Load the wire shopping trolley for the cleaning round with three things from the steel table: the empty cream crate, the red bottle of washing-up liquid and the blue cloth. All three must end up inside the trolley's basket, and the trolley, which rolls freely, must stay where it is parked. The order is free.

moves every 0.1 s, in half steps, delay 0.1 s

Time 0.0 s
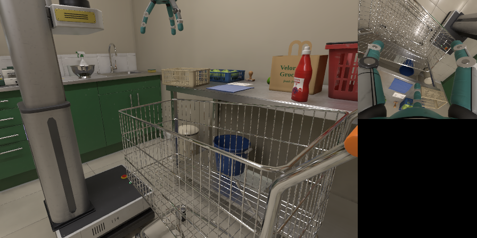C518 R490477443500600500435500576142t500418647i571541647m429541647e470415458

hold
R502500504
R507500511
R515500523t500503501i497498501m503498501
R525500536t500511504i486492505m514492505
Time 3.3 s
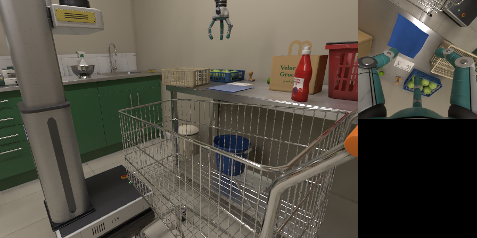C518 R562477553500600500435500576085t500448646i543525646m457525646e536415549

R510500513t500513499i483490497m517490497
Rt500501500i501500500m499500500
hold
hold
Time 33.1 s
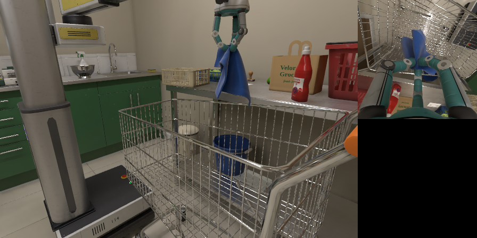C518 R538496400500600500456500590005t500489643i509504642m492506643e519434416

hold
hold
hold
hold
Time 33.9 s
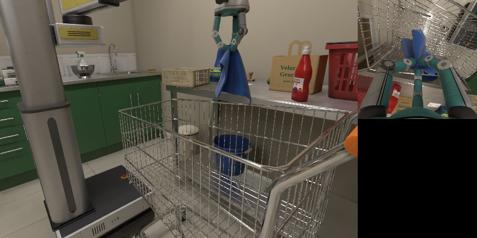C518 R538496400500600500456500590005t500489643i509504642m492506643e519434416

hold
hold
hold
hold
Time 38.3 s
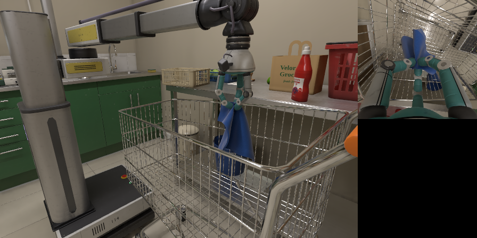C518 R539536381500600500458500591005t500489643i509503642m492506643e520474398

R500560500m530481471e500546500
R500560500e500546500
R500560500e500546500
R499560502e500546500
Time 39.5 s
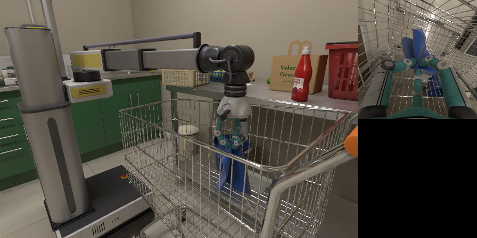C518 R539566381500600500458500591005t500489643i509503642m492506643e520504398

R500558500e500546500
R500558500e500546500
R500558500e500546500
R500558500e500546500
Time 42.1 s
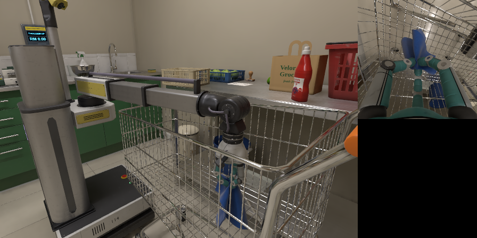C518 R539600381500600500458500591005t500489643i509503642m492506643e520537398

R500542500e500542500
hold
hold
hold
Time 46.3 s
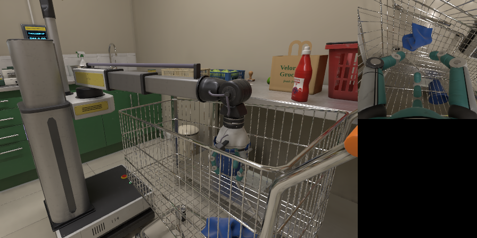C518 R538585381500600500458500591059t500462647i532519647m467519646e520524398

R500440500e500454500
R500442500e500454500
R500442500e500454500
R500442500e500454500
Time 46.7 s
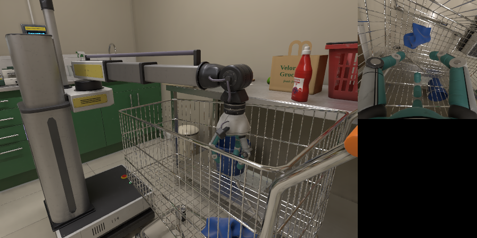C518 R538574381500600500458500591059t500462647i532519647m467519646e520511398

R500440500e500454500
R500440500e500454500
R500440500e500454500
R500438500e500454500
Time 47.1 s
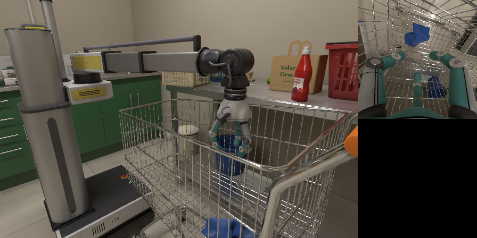C518 R539564381500600500458500591059t500462647i532519647m467519646e520501398

R500438500e500454500
R500442500e500454500
R500440500e500454500
R500440500e500454500
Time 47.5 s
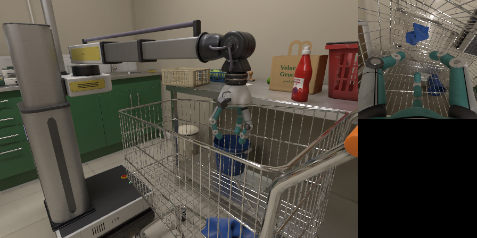C518 R539555381500600500458500591059t500462647i532519647m467519646e520494398

R500440503e500454500
R500440503e499454502
R500442500e500454500
R500440500e498454499
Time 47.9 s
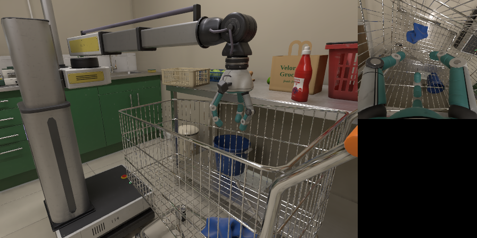C518 R539545381500600500458500591059t500462647i532519647m467519646e520484398

R500440500e498454499
R500440500e500454500
R500440500e498454499
R500440500e498454499
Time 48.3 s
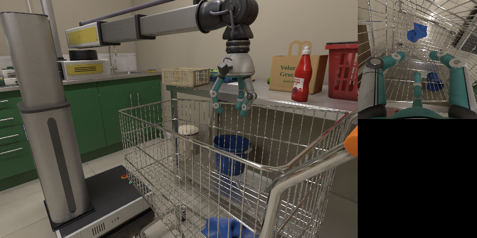C518 R539535381500600500458500591059t500462647i532519647m467519646e520474398

R500440500e498454499
R500440500e500454500
R500440500e500454500
R500440500e500454500
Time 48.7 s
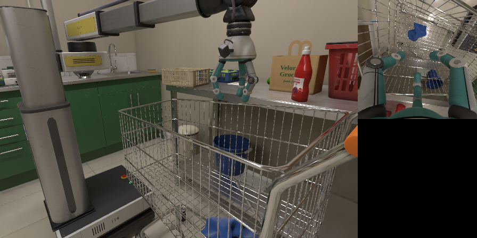C518 R539524381500600500458500591059t500462647i532519647m467519646e520461398

R500444500e500454500
R500448500e500454500
R500456500e498458499
R500468500e498468499
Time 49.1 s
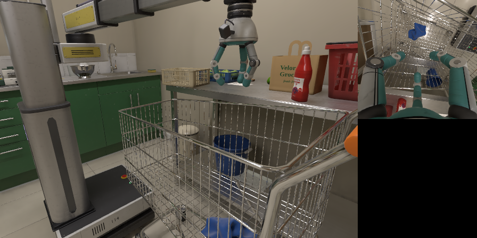C518 R539514381500600500458500591059t500462647i533519647m467519646e520451398

R500480500e500480500
R500490500e500490500
hold
hold
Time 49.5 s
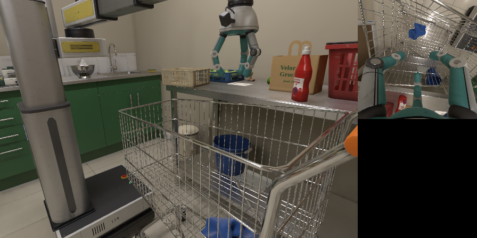C518 R539510381500600500458500591059t500462647i532519647m467519646e520449398

R500500503
R500498510
R499498520
R500500538
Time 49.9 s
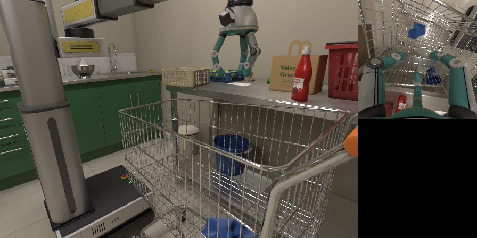C518 R539510382500600500458500591059t500462647i532519647m467519646e520449399

R499500558
R500500582500498500500
R502498602
R503500611500496500500
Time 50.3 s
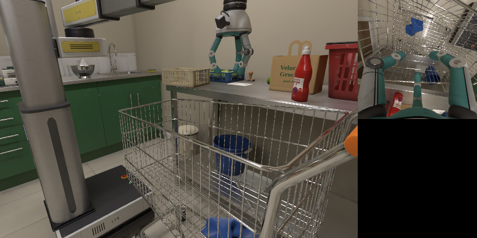C518 R539510396500600500457500590059t500462647i532519647m468519646e519449409

R503500611
R501500607500496500500
R500500608500494500500
R500500608503494500500
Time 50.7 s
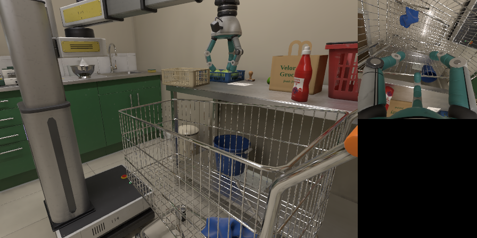C518 R539510421500600499454501589059t500462647i532519647m468519646e518449436

R500500608503494500500
R500500608500494500500
R501500609500492500500
R501500609500492500500
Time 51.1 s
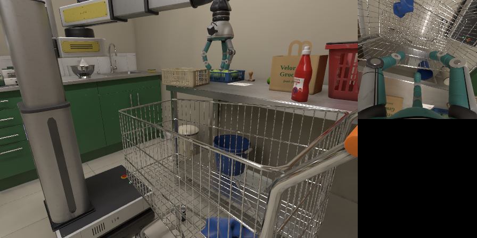C518 R539510441500600499450501587059t500462647i532519647m468519646e517449451

R499500605500492500500
R497500606500492500500
R497500606503492500500
R498500607503492500500
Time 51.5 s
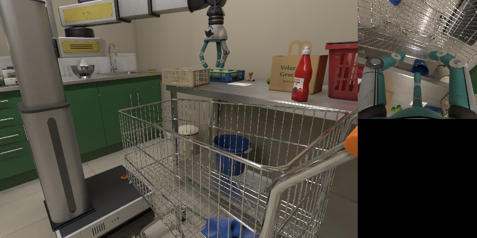C518 R538510463500600499446501584059t500462647i532519647m468519646e515449471

R500500608500492500500
R500500601500492500500
R499500564
hold
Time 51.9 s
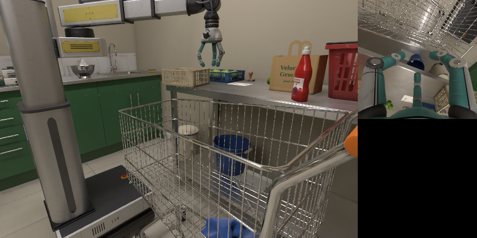C518 R538510484500600499441501581059t500462647i532519647m468519646e514449490

hold
R500500500
hold
hold
hold
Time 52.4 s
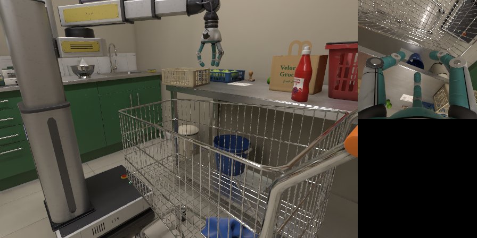C518 R538510485500600500441500581059t500462647i532519647m468519646e514449492

hold
R502500510500498500500
R508500525
R513500544500498500500
R518500561500496500500
R519500578500496500500
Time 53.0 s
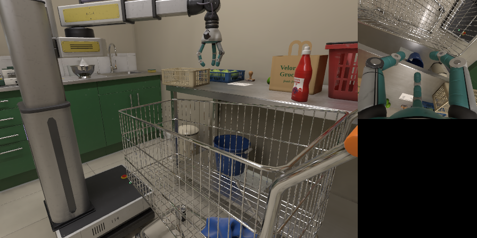C518 R540510491500600500440500580059t500462647i532519647m468519646e516449499

R522500593500494500500
R523500609500494500500
R520500622500494500500
R516500632500494500500
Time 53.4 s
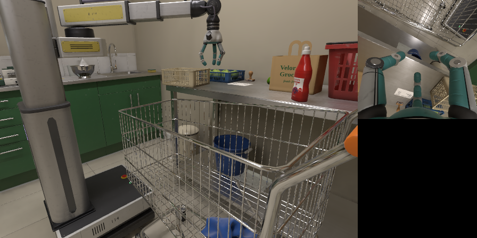C518 R544510508500600499437500577059t500462647i532519647m468519646e519449512

R511500638503492500500
R508500643503492500500
R502500643500492500500
R495500643500492500500
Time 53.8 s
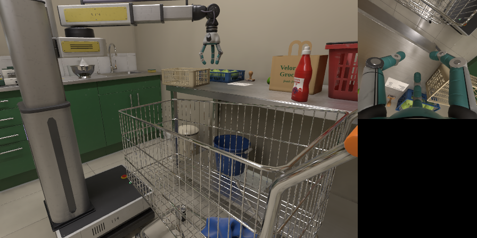C518 R546510537500600500433500574059t500462647i532519647m468519646e521449536

R489500638503492500500
R483500628503494500500
R481500619500494500500
R481500606500494500500
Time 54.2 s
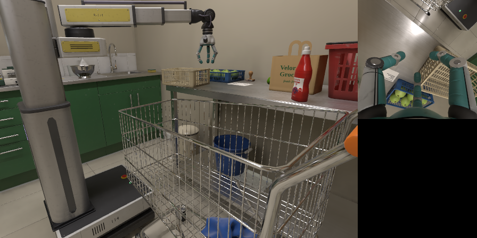C518 R544510565500600500429500571059t500462647i532519647m468519646e519449561

R481500590502494501500
R483500571
R486500555503498500500
R490500538501498498500
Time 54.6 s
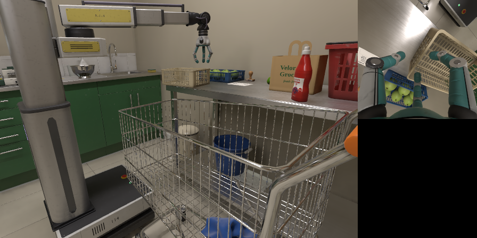C518 R540510584500600499427500568059t500462647i532519647m468519646e516449577

R493500518
hold
hold
hold
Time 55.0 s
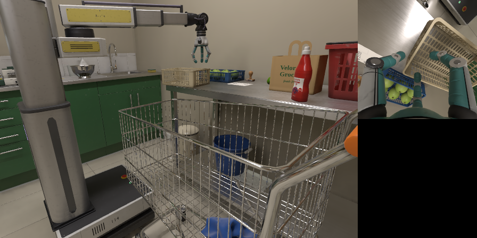C518 R538510589500600500426500567059t500462647i532519647m468519646e514449581

R500504500
R500514500e503514500
R500530500e503530500
R500546500e503542500
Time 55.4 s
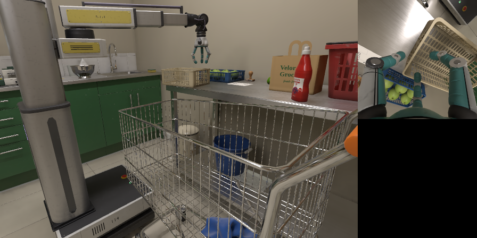C518 R538512589500600500426500567059t500462647i532519647m468519646e514450581

R500558500e503548500
R500560500e502548501
R500560500e502546501
R500560500e502546501
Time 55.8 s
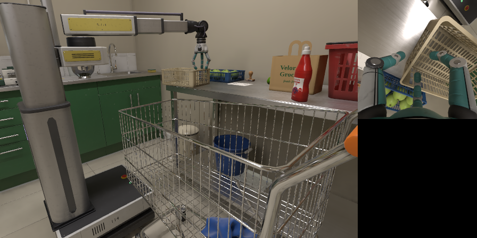C518 R538523589500600500426500567059t500462647i532519647m468519646e515461581

R500560500e502546501
R500556500e502546501
R500546500e502546501
R500528500e502528501
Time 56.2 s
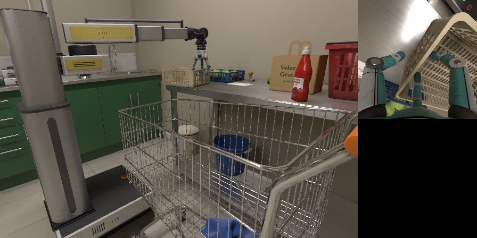C518 R538532589500600500426500567059t500462647i532519647m468519646e514469581

hold
R500498500
hold
hold
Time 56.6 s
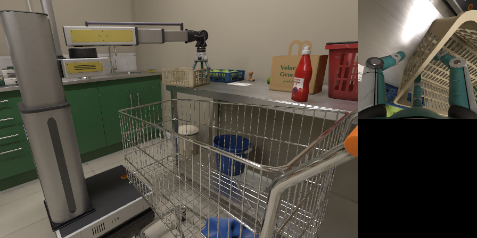C518 R538534589500600500426500567059t500462647i532519647m468519646e515473581

Rt500503500i498499500m502499500
Rt500505500i496498500m504498500
Rt500505500i496498500m504498500
Rt500505500i496498500m504498500
Rt500505500i496497500m504498500
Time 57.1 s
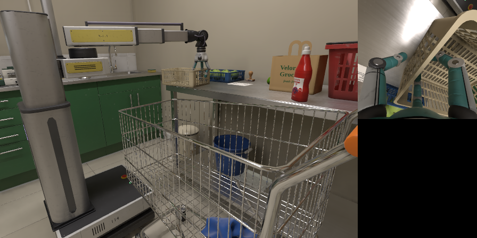C518 R538534589500600500426500567049t500468647i528517647m472517646e515473581

Rt500505500i496497500m503498500
Rt500505500i496498500m503498500
Rt500505500i496498500m503498500
Rt500505500i496498500m503498500
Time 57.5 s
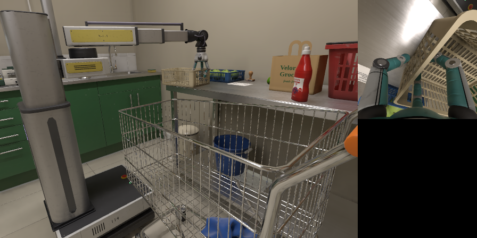C518 R538534589500600500426500567038t500475647i524514647m475515646e515473581

Rt500505500i496498500m503498500
Rt500505500i496498500m503498500
Rt500505500i496498500m503498500
Rt500505500i496497500m503498500
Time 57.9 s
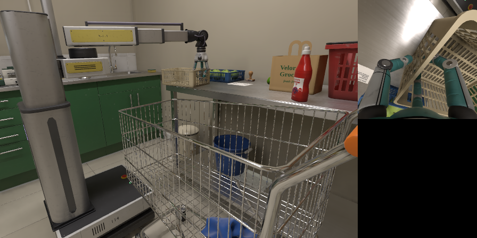C518 R538534589500600500426500567029t500480647i520511647m478513646e515473581

Rt500505500i496497500m503498500
Rt500505500i496497500m504498500
Rt500505500i495498500m504498500
Rt500501500i495498500m504498500
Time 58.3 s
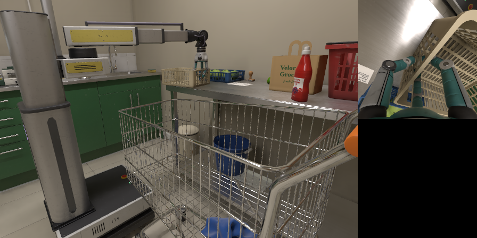C518 R538534589500600500426500567017t500487647i514508647m483510646e515473581

Ri495498500m504498501
Ri495497500m504498501
Ri495497500m504497500
Ri495497500m505497500
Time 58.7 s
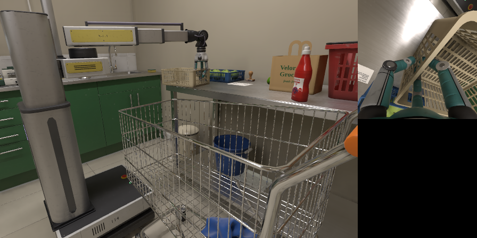C518 R538534589500600500426500567011t500487647i509506647m487508647e515473581

Ri495497499m505497499
Ri500499499m505497499
Rm505497500
Rm505497500
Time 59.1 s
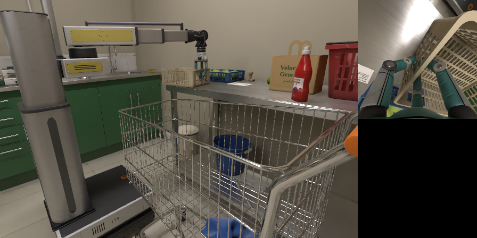C518 R538534589500600500426500567005t500486647i507505647m492505647e514473581

Rt500503499i496497498m503498498
Rt500516491i479488486m518489486
Rt500528482i467481471m530482470
Rt500532477i463479461m536479461
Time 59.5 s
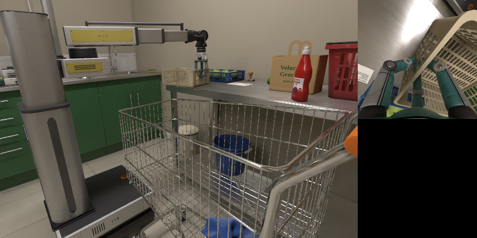C518 R538534589500600500426500567000t500489646i505503646m495503646e515473581

Rm535480462
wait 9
R500498500
R500496500
R500496500
R500496500
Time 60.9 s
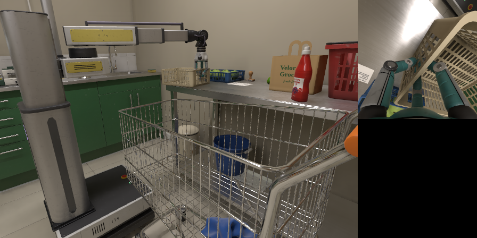C518 R538534589500600500426500567000t500490645i505503645m495503645e515472581

R500494500
R500492500
R500492500
R500492500
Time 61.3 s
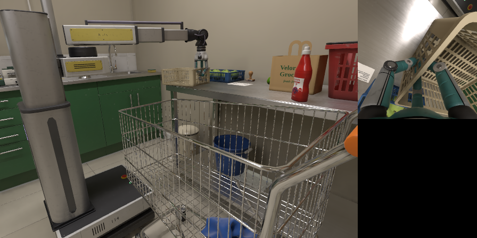C518 R538532589500600500426500567000t500490645i505503645m495503645e515471581

R500490500
R500490500
R500490500
R500490500
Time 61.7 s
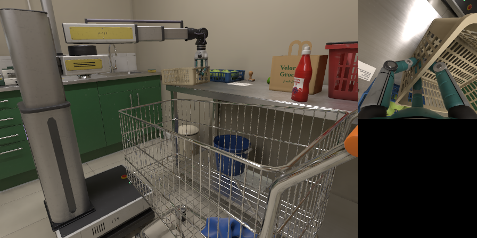C518 R538531589500600500426500567000t500490645i505503645m495503645e515469581

R500490500
R500490500
R500490500
R500488500
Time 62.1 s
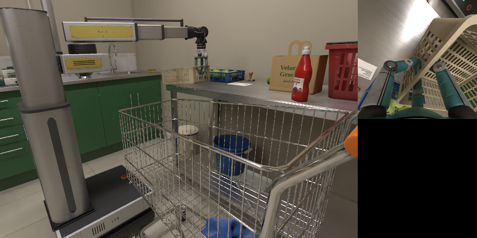C518 R538529589500600500426500567000t500490645i505503645m495504646e515467581

R500488500
R500488500
R498488499
R498488499
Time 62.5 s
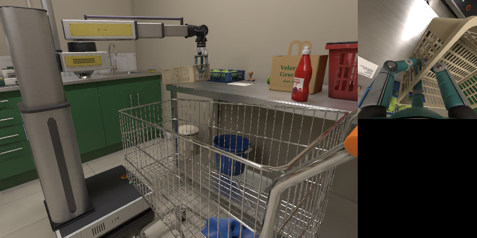C518 R538526589500600500426500567000t500490645i505504646m495504646e515465581

R500488500
R501490498
R500490500
R500490500
